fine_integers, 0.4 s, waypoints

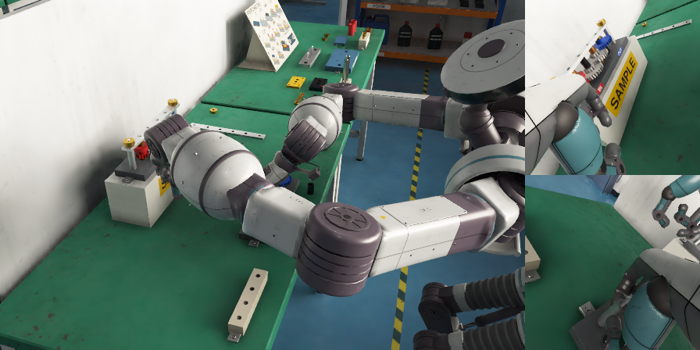R 654 224 50, 5 5 -100, 83 55 7, 6, tips 24 37 133, 27 72 136, 9 56 79. L 848 298 154, 5 -4 -100, -70 71 -7, 16, tips 24 -33 133, 26 -84 135, 9 -54 93. Base. Camera 265 1194 877, 30 -78 -55, -93 -36 0
65416,22416,5017,14791,27444,1128,610,2377,3713,13349,2703,7151,13562,897,5574,7905,84758,29778,15429,-11770,28764,-919,1603,2399,-3274,13310,2583,-8394,13490,861,-5439,9288,0,0,0

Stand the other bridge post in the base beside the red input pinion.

65436,22194,7968,14679,27513,1113,1304,2372,3030,13352,2603,7726,13453,897,5574,8005,84773,29786,15413,-11771,28765,-919,1603,2387,-3272,13310,2580,-8400,13485,863,-5387,9232,-1,13,2
